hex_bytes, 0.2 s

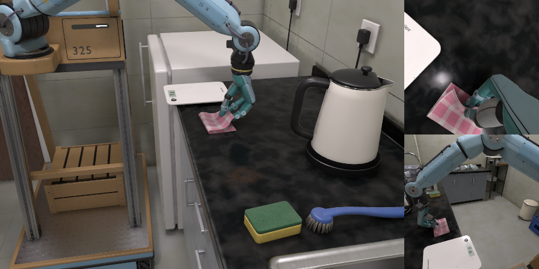R 67 484 992, -62 77 -16, 74 64 19, 0, tips 14 42 124, 22 50 125, 3 51 126, -13 49 122, -28 51 109. Camera 1313, 0 49 87, 100 0 0

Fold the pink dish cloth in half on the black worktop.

8018097F380380B809B437FA6E28288008E48108048B28098078A07F98118A07FB
